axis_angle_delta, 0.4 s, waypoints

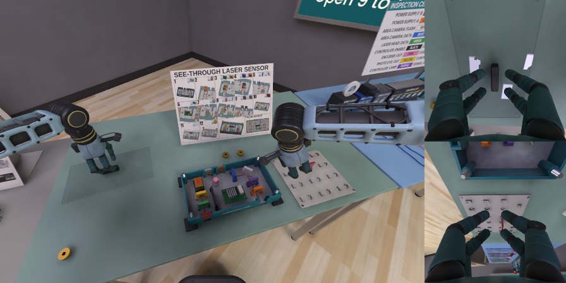R 438 -255 108, 11 -40 -91, 96 27 0, 18, tips 19 -17 131, 19 18 131, -19 17 131, -19 -17 131. L 484 381 51, 0 0 -100, -94 -34 0, 32, tips 18 24 131, 19 -24 131, -19 -24 131, -19 24 131. Base. Head 0 47. Camera 133 1 550, 68 0 -73, 0 -100 0

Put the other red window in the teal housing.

right position: 5.1 -10.8 -1.7; rotation: -0.93 -0.37 -0.03 1.1; gripper: 1.8; index: 0.0 0.0 0.0; middle: 0.0 0.0 0.0; ring: 0.0 0.0 0.0
left position: 0.0 0.0 0.0; gripper: 3.2; index: 0.0 0.0 0.0; middle: 0.0 0.0 0.0; ring: 0.0 0.0 0.0
base: 0.0 0.0 0.0
head: 0.1 0.0
